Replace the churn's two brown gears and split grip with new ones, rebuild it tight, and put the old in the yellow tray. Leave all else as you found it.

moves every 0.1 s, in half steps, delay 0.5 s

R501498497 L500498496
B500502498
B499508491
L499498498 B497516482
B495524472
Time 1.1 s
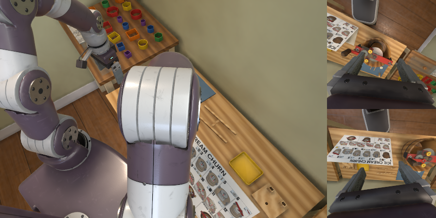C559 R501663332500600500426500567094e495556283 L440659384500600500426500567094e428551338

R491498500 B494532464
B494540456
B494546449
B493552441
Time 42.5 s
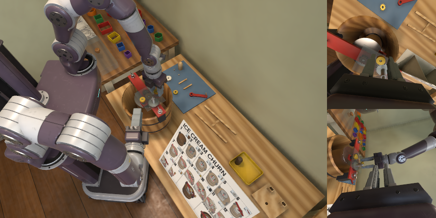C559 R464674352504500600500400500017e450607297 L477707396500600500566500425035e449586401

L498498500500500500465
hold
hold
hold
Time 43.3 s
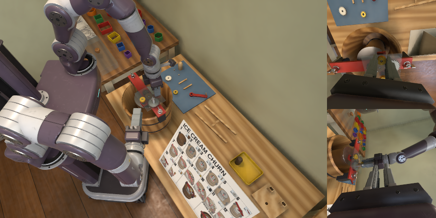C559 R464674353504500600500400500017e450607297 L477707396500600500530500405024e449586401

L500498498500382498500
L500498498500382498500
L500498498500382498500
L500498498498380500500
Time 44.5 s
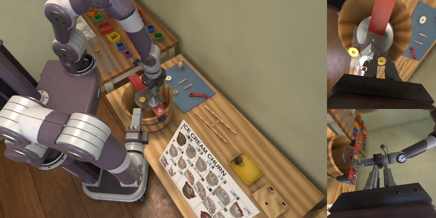C559 R464674352504500600500400500017e450607297 L477707396500600501559500581024e449586401

L498498498498380500500
L498498498498382498500
L498498498500380498500
L499498496500382498500
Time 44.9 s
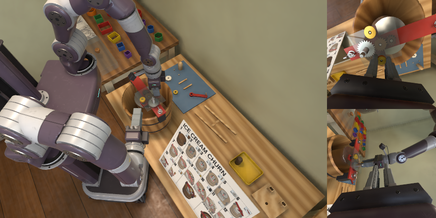C559 R464674353504500600500400500017e450607297 L477707396500600501475499597023e449586401

L501498496498382498500
L501498496498382498500
L501498496500382498500
L501496496500382498500
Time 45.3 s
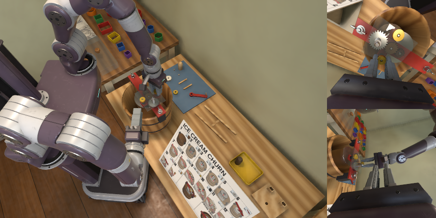C559 R464674353504500600500400500017e450607297 L477707396500600500409499542023e449586401

L503496496498408498500
L503498496498454498500
hold
hold
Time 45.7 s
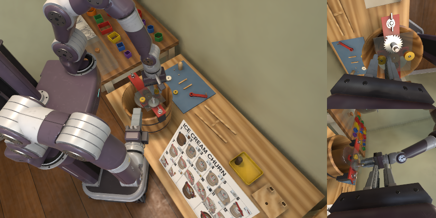C559 R464674353504500600500400500017e450607297 L477707396499600500410500457023e449586401

L503498496500500498514
L503498496500500498512
hold
L496498501498500500500
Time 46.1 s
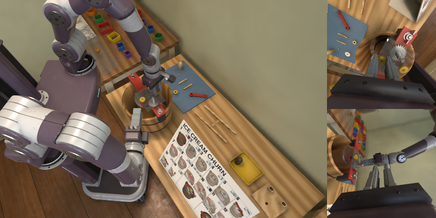C559 R464674353504500600500400500017e450607297 L477707396499600500435500424023e449586401

L496498501498508500500
L498498502500548500500
L498498502500592500500
L498498500500612500500
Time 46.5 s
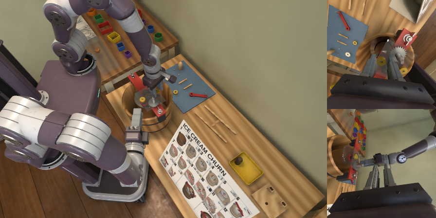C559 R464674352504500600500400500017e450607297 L478707395500600501435501424035e449586400

L498500500500616500500
L498500502500616500500
L498498502500616500500
L498498500500616500500
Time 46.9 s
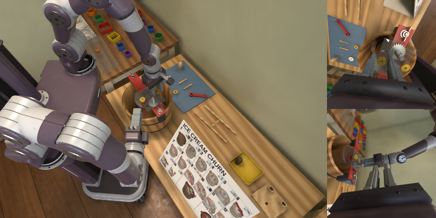C559 R464674352504500600500400500017e450607297 L478707396500600500413500451035e448586401

L498498500500616500500
L498498500500616500500
L498498500500616500500
L498498500500618500500
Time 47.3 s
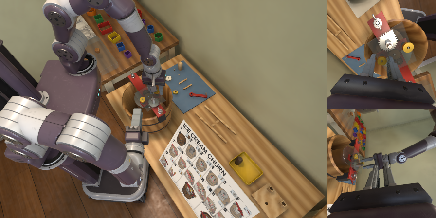C559 R464674352504500600500400500017e450607297 L478707395500600500407500536035e448586401

L498498502500618500500
L498500502500616500500
L500500502500616500500
L500498502502618500500
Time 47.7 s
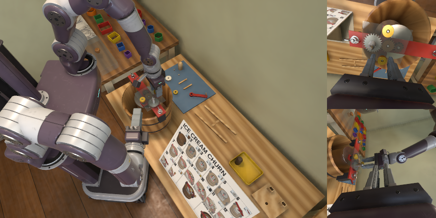C559 R464674352504500600500400500017e450607297 L477707395500600500467500595035e448586401

L498498502500616500500
L498498500500618500500
L498498500500616498500
L500498500500616498500
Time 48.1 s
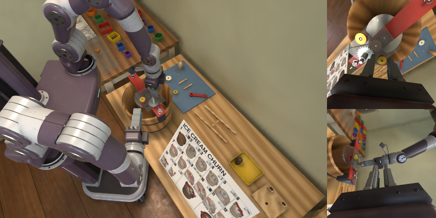C559 R464674352504500600500400500017e450607297 L477707395500600500553500585035e449586401

L500498502500618500500
L498498502500618500500
L496500499500618500500
L496500499500618500500
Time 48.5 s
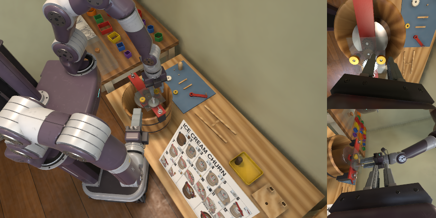C559 R464674352504500600500400500017e450607297 L477707395500600500599500514035e448586401

L498498502500608500500
L498498502500568500500
L498498500500524498500
hold
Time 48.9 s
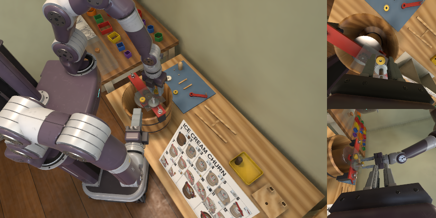C559 R464674352504500600500400500017e450607297 L477707396500600500574500432035e448586401

hold
L500498502500498500465
hold
hold
